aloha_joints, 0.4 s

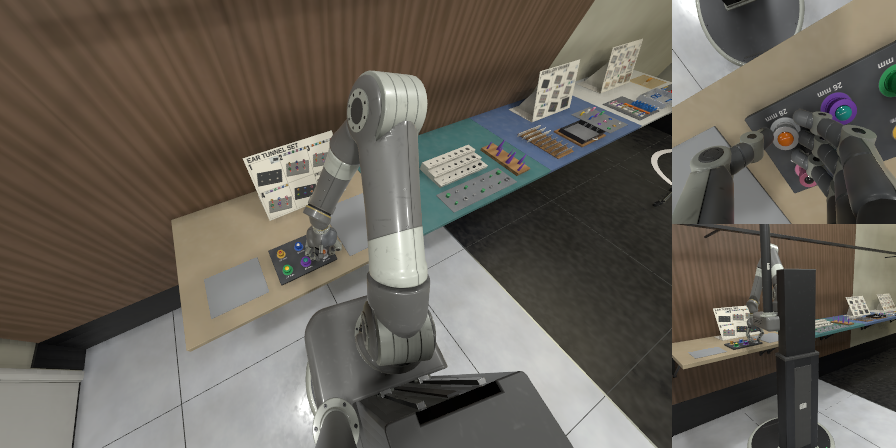R joints 11 38 21 130 -49 22 -27, 448 64 43, 0 0 -100, 33 95 0, 30, tips 0 -26 175, 30 20 176, 0 28 179, -30 22 176. Torso joints 862. Base. Camera 9 136 871, 55 -16 -82, -28 -96 0
[0.184, 0.659, 0.375, 2.272, -0.863, 0.383, -0.480, 0.20, 0.000, -0.026, 0.175, 0.030, 0.020, 0.176, 0.000, 0.028, 0.179, -0.030, 0.022, 0.176, 0.862, 0.000, 0.000, 0.000]

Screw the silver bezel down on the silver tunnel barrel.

[0.007, 0.628, 0.191, 2.273, -0.519, 0.314, 0.196, 0.10, 0.000, -0.019, 0.173, 0.030, 0.019, 0.176, 0.000, 0.019, 0.177, -0.030, 0.021, 0.177, 0.862, 0.000, 0.000, 0.000]
